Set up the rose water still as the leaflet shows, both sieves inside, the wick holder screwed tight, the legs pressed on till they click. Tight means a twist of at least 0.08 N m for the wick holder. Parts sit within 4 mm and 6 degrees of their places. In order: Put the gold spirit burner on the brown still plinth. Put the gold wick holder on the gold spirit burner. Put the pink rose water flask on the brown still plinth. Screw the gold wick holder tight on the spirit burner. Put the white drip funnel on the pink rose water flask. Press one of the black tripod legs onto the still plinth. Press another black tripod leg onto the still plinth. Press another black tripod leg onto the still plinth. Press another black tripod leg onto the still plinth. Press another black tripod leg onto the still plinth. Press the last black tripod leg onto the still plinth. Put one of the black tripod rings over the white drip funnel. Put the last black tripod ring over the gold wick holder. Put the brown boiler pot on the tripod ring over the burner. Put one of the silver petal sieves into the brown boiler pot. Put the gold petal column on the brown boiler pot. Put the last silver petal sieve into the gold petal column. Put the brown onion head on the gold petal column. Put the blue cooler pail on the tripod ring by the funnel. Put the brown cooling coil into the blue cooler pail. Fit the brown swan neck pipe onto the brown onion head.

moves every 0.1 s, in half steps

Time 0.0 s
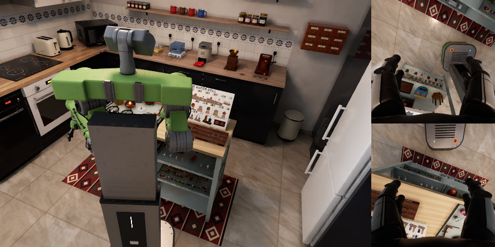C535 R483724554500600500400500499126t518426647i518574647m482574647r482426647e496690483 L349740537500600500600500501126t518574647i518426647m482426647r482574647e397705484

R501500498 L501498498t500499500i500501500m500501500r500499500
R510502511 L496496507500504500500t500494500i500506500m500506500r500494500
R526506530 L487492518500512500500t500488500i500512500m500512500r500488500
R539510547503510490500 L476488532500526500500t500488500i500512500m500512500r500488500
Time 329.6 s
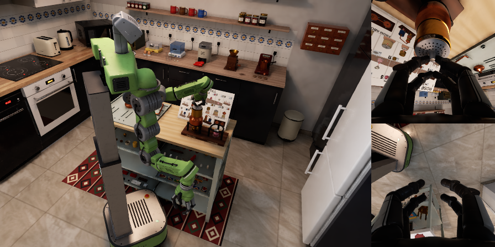C535 R511759433494600492579500438031t518476647i518523646m482524647r482476646e463723491 L531712621487585550403500475007t519510646i518487646m482495645r482505645e466678585

hold
L503504502
hold
L502504504
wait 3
L500506507
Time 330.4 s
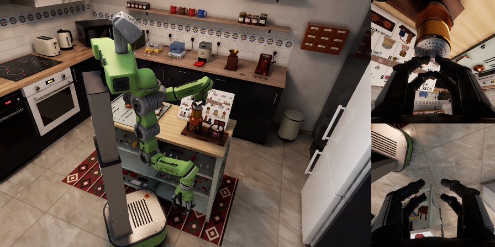C535 R511759433494600492579500438031t518476647i518523646m482524647r482476646e463723491 L532712621487585550403500475007t519510646i518487646m482495645r482505645e466678585

L499508509
L500512507
L501512505
L502514504
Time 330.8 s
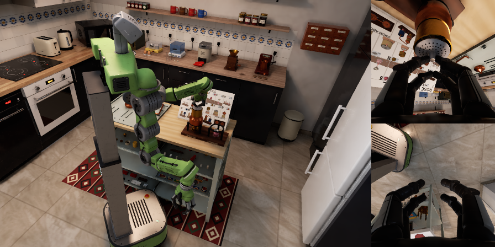C535 R511759433494600492579500438031t518476647i518523646m482524647r482476646e463723491 L531714622487585550403500475007t519510646i518487646m482495645r482505645e466679586

L502512504
L502512504
L501510503
L501508503
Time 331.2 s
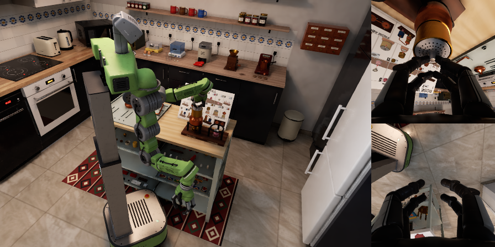C535 R511759433494600492579500438031t518476647i518523646m482524647r482476646e463723491 L531715621487585550403500475007t519510646i518487646m482495645r482505645e466680586

hold
hold
hold
L502506504
L502510504
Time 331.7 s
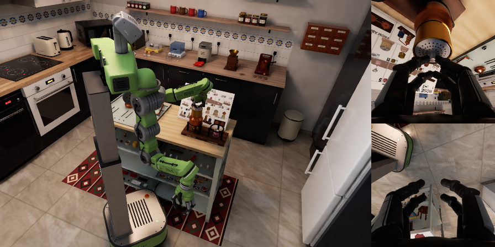C535 R511759433494600492579500438031t518476647i518523646m482524647r482476646e463723491 L531716622487585550403500475007t519510646i518487646m482495645r482505645e466681586

L502514504
L502516504
L502516504
L502514504
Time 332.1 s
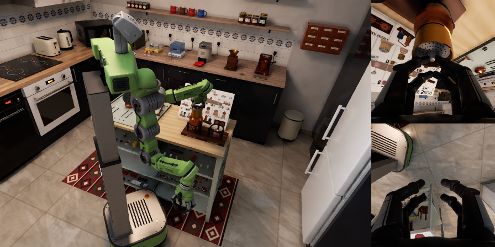C535 R511759433494600492579500438031t518476647i518523646m482524647r482476646e463723491 L531718622487585550403500475007t519510646i518487646m482495645r482505645e466682586

L502514504
L501514503
L500516504
L502516504
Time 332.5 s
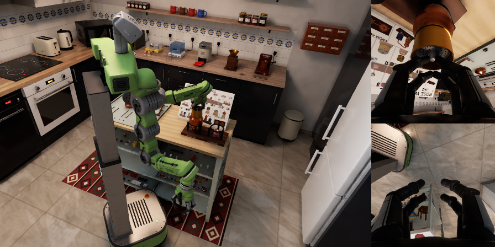C535 R511759433494600492579500438031t518476647i518523646m482524647r482476646e463723491 L531720622487585550403500475007t519510646i518487646m482495645r482505645e465684586

L502512504
hold
hold
Lt500493497i500510496m500509496r500491496
Lt500501500i500501500m500501500r500499500
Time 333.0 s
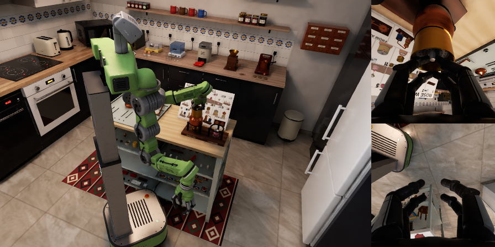C535 R511759433494600492579500438031t518476647i518523646m482524647r482476646e463723491 L531721622487585550403500475007t519510646i518487646m482495645r482505645e465684586

Li500499500m500499500r500501500
Lt500501500i500498500m500498500r500502500
Lt500501499m500498499r500502499
Lt500502500i500497500m500498500r500502500
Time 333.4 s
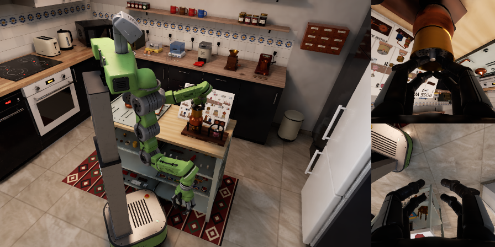C535 R511759433494600492579500438031t518476647i518523646m482524647r482476646e463723491 L531721622487585550403500475012t519512647i518485647m482492646r482508646e465684586

Lt500503500i500496500m500497500r500503500
Lt500502500m500498500r500502500
Li500495500
L502506504
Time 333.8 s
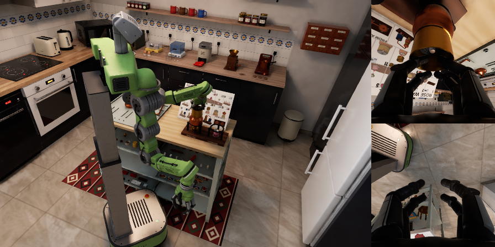C535 R511759433494600492579500438031t518476647i518523646m482524647r482476646e463723491 L531721622487585550403500475015t519515646i518483646m482490646r482510645e465684586

L502492504
L502468504i500495501
L495444516t500505500i500491501m500491501r500509501
L477432538t500511500i500489500m500485501r500515501
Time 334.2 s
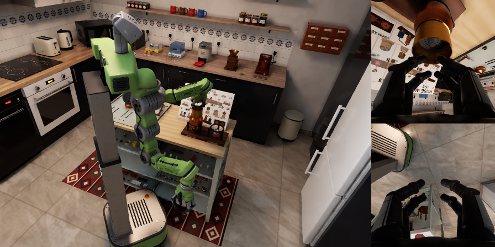C535 R511759433494600492579500438031t518476647i518523646m482524647r482476646e463723491 L531714622487585550403500475021t519515646i518478647m482489646r482511645e465681586

L453438565496500500500t500516500i500486500m500480501r500520501
L434456589491500499500t500518500i500484500m500479500r500521501e451474526
L422476605488500500500t500518500i500482500m500480500r500521500
L418488612488498500500t500518500i500481500m500480500r500520500
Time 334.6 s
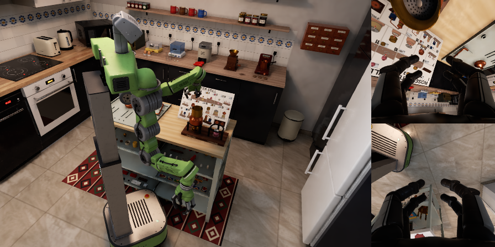C535 R511759433494600492579500438031t518476647i518523646m482524647r482476646e463723491 L518704638488588546403500476059t519536647i518461647m482466647r482534647e457676592

L417496609489498498500t500518500i500481500m500480500r500520500
L416500603489500498500t500518500i500482500m500481500r500519500e458520531
L410506598491500499500i500489500
L404510592491500499500i500496500
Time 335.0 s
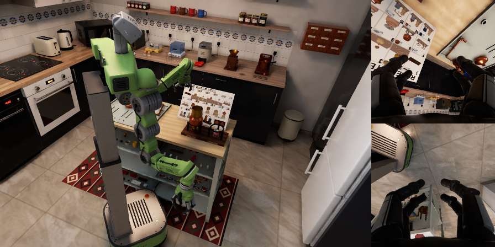C535 R511759433494600493579500438031t518476647i518523646m482524647r482476646e464723490 L500703659490592539403500475102t519557647i518440647m482443647r482557647e449680601

L396514586489500498500
L391520579488498497500
L388524572488498497500
L386526564488500497500e452514510
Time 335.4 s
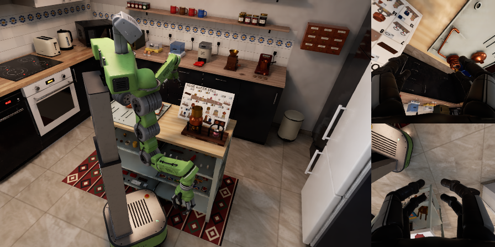C535 R511759433494600492579500438031t518476647i518523646m482524647r482476646e464723490 L478706674492595531403500475104t519559647i518440647m482441647r482559647e439683606

L385530559488500497500
L381534554488500497500
L381534549487500499500
L379536546487500499500
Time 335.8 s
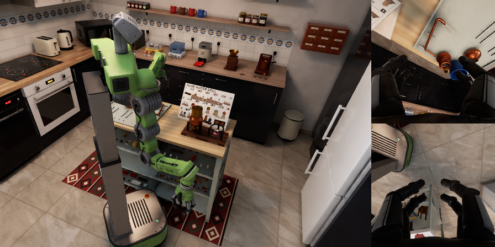C535 R511759433494600492579500438031t518476647i518523646m482524647r482476646e464723490 L453712685495598522403501476104t519559647i518440647m482441647r482559647e430686610

L379536541488498497500
L378538538488498497500e456494506
L376540535488500497500
L376540530488500500500
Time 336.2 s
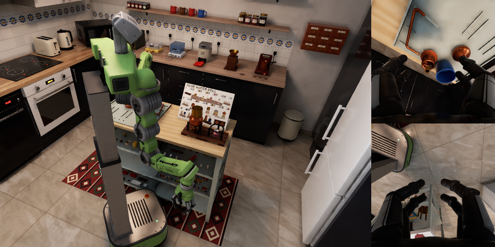C535 R511759433494600492579500438031t518476647i518523646m482524647r482476646e464723490 L427719692498599512403501475104t519559647i518440647m482441647r482559647e421685615

L378546527488500500500
L381554526487498499500
L389568524488498497500
L400586521489500498500
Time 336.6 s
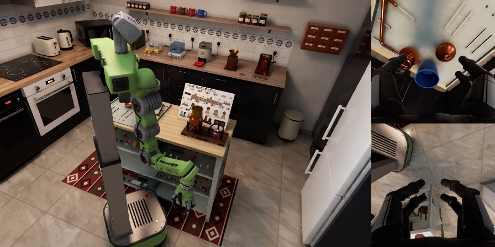C535 R511759433494600492579500438031t518476647i518523646m482524647r482476646e464723490 L402729696500600503403501475104t519559647i518440647m482441647r482559647e412685623

L424598517
L451602512499500502500
L475592506
L492572505
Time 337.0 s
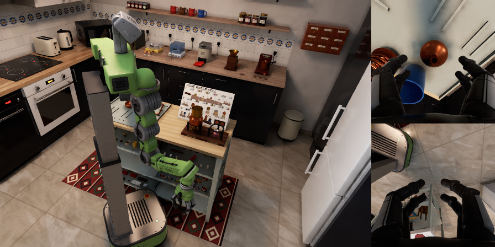C535 R511759433494600492579500438031t518476647i518523646m482524647r482476646e464723490 L390748697501600499403501475104t519559647i518440647m482441647r482559647e408692626

L501546505
L501524505
hold
hold
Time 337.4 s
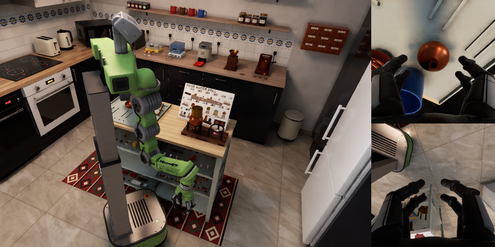C535 R511759433494600492579500438031t518476647i518523646m482524647r482476646e464723490 L390754697500600500403500475104t519559647i518440647m482441647r482559647e408694625

hold
L500524504
L499544506
L499558506
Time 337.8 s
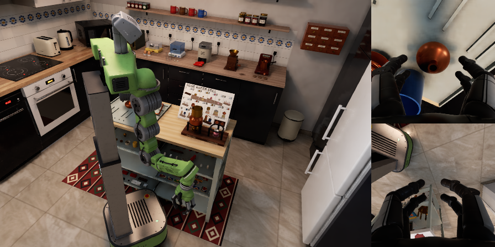C535 R511759433494600492579500438031t518476647i518523646m482524647r482476646e464723490 L390757697500600500403500475104t519559647i518440647m482441647r482559647e408696625

L499560506
L500556504
L501544503
L501526503
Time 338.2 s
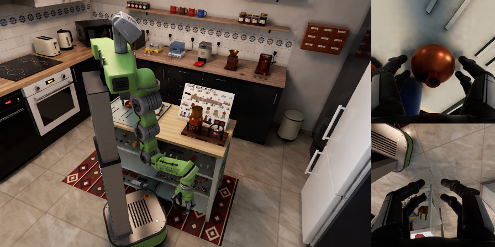C535 R511759433494600492579500438031t518476647i518523646m482524647r482476646e464723490 L390768698500600500403500475104t519559647i518440647m482441647r482559647e407698626

L500512504
hold
Lt500496500i500501500m500502500r500498500
Lt500490500i500507500m500508500r500492500
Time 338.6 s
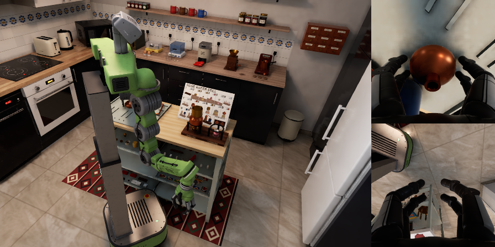C535 R511759433494600492579500438031t518476647i518523646m482524647r482476646e464723490 L390769698500600500403500475101t519557647i518440647m482442647r482558647e407699626

Lt500488500i500511500m500511500r500489500
Li500511500m500511500r500489500
Lt500495500i500511500m500511500r500489500
Lt500508500i500510500m500499500r500495500
Lt500503500i500505500m500506500r500495500
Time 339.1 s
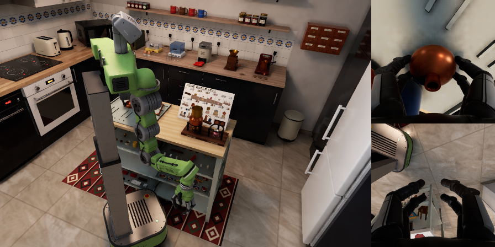C535 R511759433494600492579500438031t518476647i518523646m482524647r482476646e464723490 L390769698500600500403500475083t519550647i518451647m482450647r482548647e407699626

Lt500492500i500516499m500518499r500482499
Lt500480499i500529496m500531496r500469495
Lt500480499i500532495m500533495r500465494
hold
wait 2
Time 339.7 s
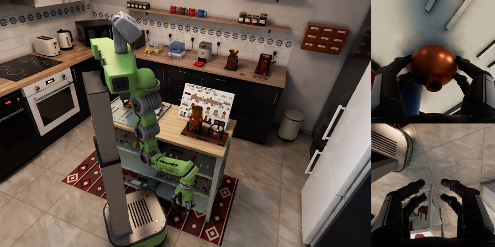C535 R511759433494600492579500438031t518476647i518523646m482524647r482476646e464723490 L390769698500600500403500475080t519549647i518454647m482453647r482548646e407699626

Lt499482499
L500502504
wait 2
L500504504
hold
L500500504
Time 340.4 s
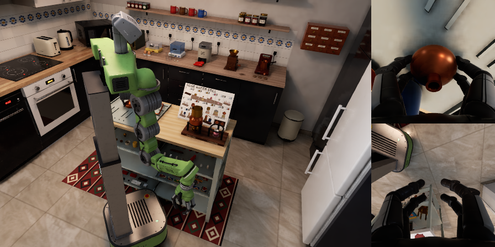C535 R511759433494600492579500438031t518476647i518523646m482524647r482476646e464723490 L389769698500600500403500475080t519549647i518454647m482453647r482548646e407699626

L502484504
L509466501
L531454491500502500500
L557450476498508499500
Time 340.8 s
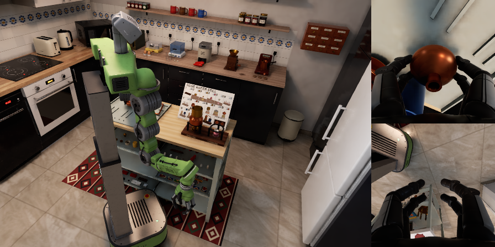C535 R511759433494600492579500438031t518476647i518523646m482524647r482476646e464723490 L393761696500600501403500476080t519549647i518454647m482453647r482548646e409698623

L587458461499516495500
L605468454500526493500
L616478449501528491500
L619480451501526491500
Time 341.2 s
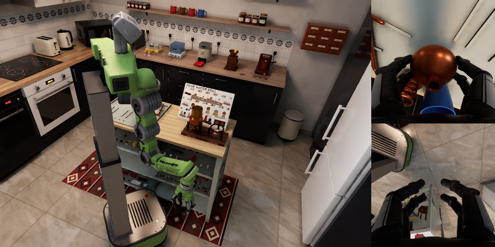C535 R511759433494600492579500438031t518476647i518523646m482524647r482476646e464723490 L415753686505600502400505492080t519549647i518454647m482453647r482548646e415700612

L620480453498524492500
L619474458498522492500e522494448
L618468460500520493500e520490451
L617462461503518495500e517490457
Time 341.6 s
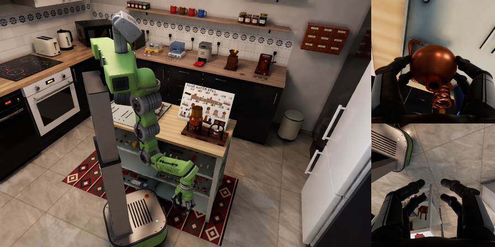C535 R511759433494600492579500438031t518476647i518523646m482524647r482476646e464723490 L439747676509600502401509507080t519549647i518454647m482453647r482548646e421699604

L618458464505518496500e517492464
L620454465506518494500e518490471
L618452469506518494500e518488478
L616448470505518496500e522484487
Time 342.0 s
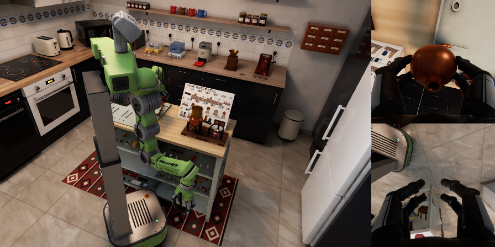C535 R511759433494600492579500438031t518476647i518523646m482524647r482476646e463722490 L463737669512599506403510520080t519549647i518454647m482453647r482548646e426697600

L615446472505518496500e526482492
Re506500494 L615446472507516497500e528478496
L613446468508516495500
L612446463506518494500
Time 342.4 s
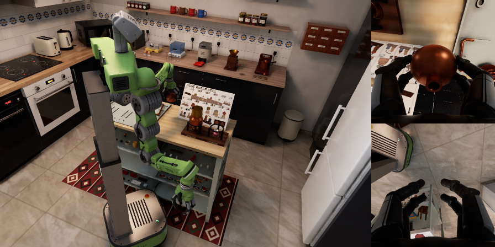C535 R511759433494600492579500438031t518476647i518523646m482524647r482476646e463722491 L486725662514599509406511532080t519549647i518454647m482453647r482548646e433693602

L610446457506518494500
L609448452507520497500
L607450443503522502500
L602454436498524508500
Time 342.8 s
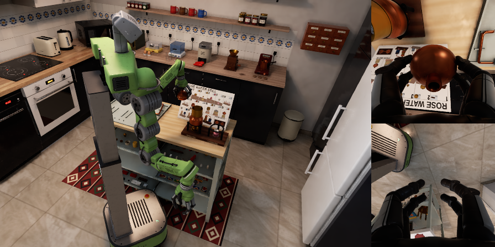C535 R511759433494600492579500438031t518476647i518523646m482524647r482476646e463722491 L508714650515598510412509546080t519549647i518454647m482453647r482548646e443687603

L595460424494526510500
L587466415493528512500
L577476404491530515500
L569484402491532518500
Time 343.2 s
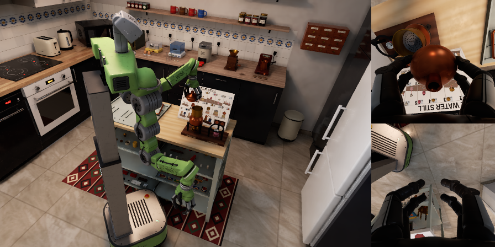C535 R511759433494600492579500438031t518476647i518523646m482524647r482476646e463722491 L525707631506600503422503563080t519549647i518454647m482453647r482548646e456676601

Re507502492 L559504412493528515500e540458466
L546520428495518509500e527480467
L528534458496508502500e510504476
L513536487e498516485
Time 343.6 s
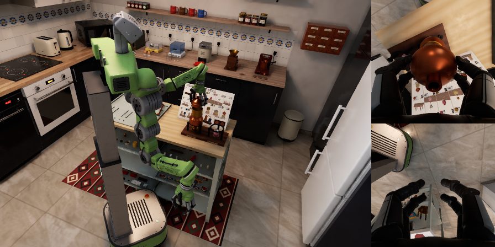C535 R511759432494600492579500438031t518476647i518523646m482524647r482476646e463723491 L533711618499600500430500571080t519549647i518454647m482453647r482548646e464671597

L502528501
hold
hold
hold
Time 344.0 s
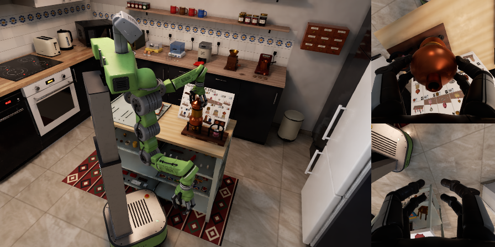C535 R511759433494600492579500438031t518476647i518523646m482524647r482476646e463723491 L532713618500600500430500571080t519549647i518454647m482453647r482548646e463673597

hold
hold
L504504505
L504504505
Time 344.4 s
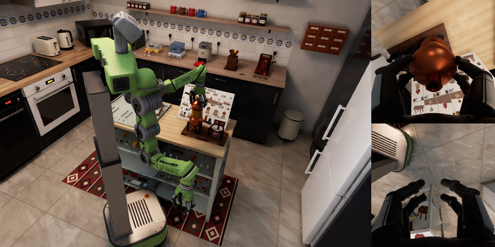C535 R511759433494600492579500438031t518476647i518523646m482524647r482476646e463723491 L533713618500600500430500571080t519549647i518454647m482453647r482548646e463673597

hold
hold
hold
L503506502
L504512500501500503500
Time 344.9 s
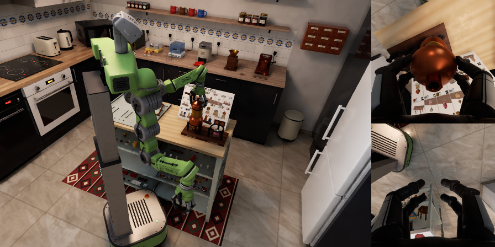C535 R511759433494600492579500438031t518476647i518523646m482524647r482476646e463723491 L533714618500600500430500571080t519549647i518454647m482453647r482548646e463674597

L503514502
L502514504
L502514504
L502514504
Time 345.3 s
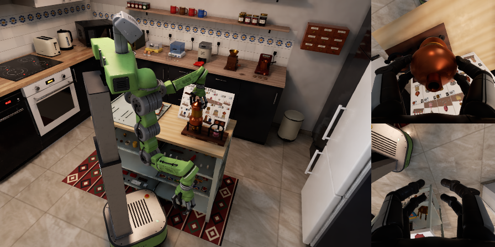C535 R511759433494600492579500438031t518476647i518523646m482524647r482476646e463723491 L533716617499600500430499571080t519549647i518454647m482453647r482548646e464675597

L502514504
L501514503
L501510503
hold
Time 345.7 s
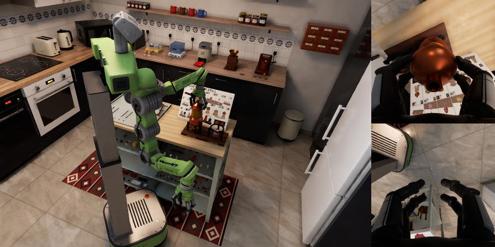C535 R511759433494600492579500438031t518476647i518523646m482524647r482476646e463723491 L533718617499600500430499571080t519549647i518454647m482453647r482548646e464676596

hold
L502506504t500491500i500516499m500516499r500482499
Lt500499500i500500501m500500501r500500501
Lt500501500i500499500m500499500r500501500
Lt500502500i500499500m500499500r500501500
Lt500502500i500499500m500499500r500502500
Lt500502500i500498500m500498500r500502500
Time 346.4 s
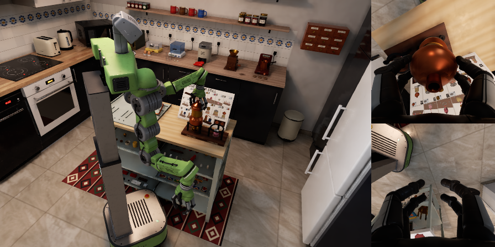C535 R511759433494600492579500438031t518476647i518523646m482524647r482476646e463723491 L533718617499600500430499571085t519552647i518451647m482451647r482550647e464676597

Lt500506500i500491500m500492500r500508500
Lt500505500i500492500r500506500
hold
Lm500498500
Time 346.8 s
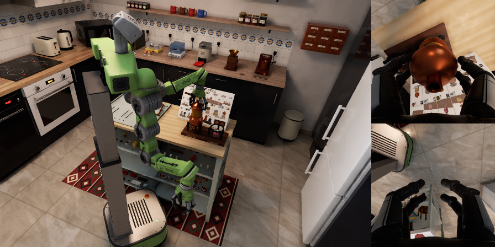C535 R511759433494600492579500438031t518476647i518523646m482524647r482476646e463723491 L533718617499600500430499571098t519557647i518443647m482443647r482556647e464676597

hold
hold
L502490504
L502466504
L502436504
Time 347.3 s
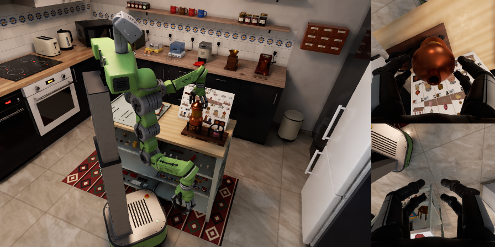C535 R511759433494600492579500438031t518476647i518523646m482524647r482476646e463723491 L533713618499600500430499571098t519557647i518443647m482443647r482556647e464674597

L502412504
L494408525499496497500t500505500i500495500m500495500r500506500
L483420562500488493500t500508500i500491500m500492500r500509500
L473450598498476487500
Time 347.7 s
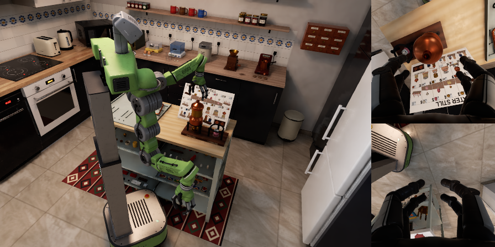C535 R511759432494600492579500438031t518476647i518523646m482524647r482476646e463723491 L531695625503600500426502567110t519563647i518437647m482438647r482563647e464662599

L467480620499466483500
L457506624498460480500
L448518623498462480500
L436524613500466484500e452540525
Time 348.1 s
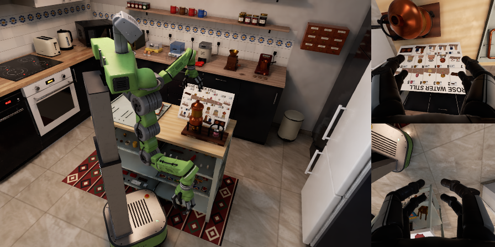C535 R511759433494600492579500438031t518476647i518523646m482524647r482476646e463723491 L521695650517599501412515545115t519565647i518434647m482435647r482565647e458668609

L425526604501468491500
L415528593499468497500
L408532587499470506500
L403534579500472512500
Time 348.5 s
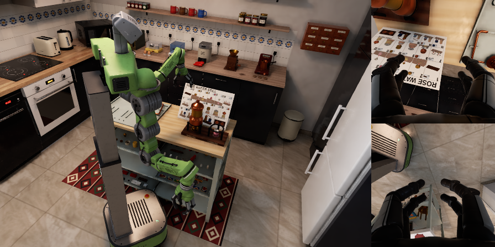C535 R511759433494600492579500438031t518476647i518523646m482524647r482476646e464723490 L502700668517598505404515524115t519565647i518434647m482435647r482565647e449673615

L397534573499474513500
L395534569499476513500
L392534566499476513500
L392536563499476513500
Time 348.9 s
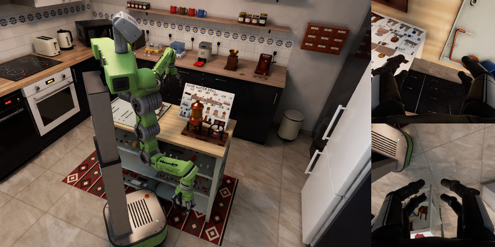C535 R511759433494600492579500438031t518476647i518523646m482524647r482476646e464723490 L480706681508600506401507507115t519565647i518434647m482435647r482565647e441675619

L392536563499476513500
L392536566500476512500e463502508
L392536566499476509500
L392536566500476507500
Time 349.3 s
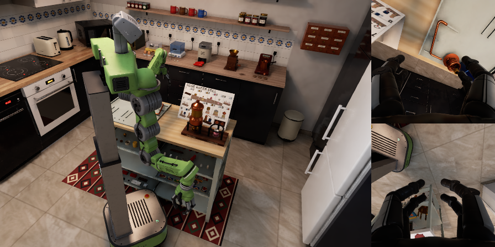C535 R511759433494600492579500438031t518476647i518523646m482524647r482476646e464723490 L457713694500600505401501489115t519565647i518434647m482435647r482565647e434676624

L392536566502476504500
L391536567503476502500
L391536567503474502500
L391540567503474502500
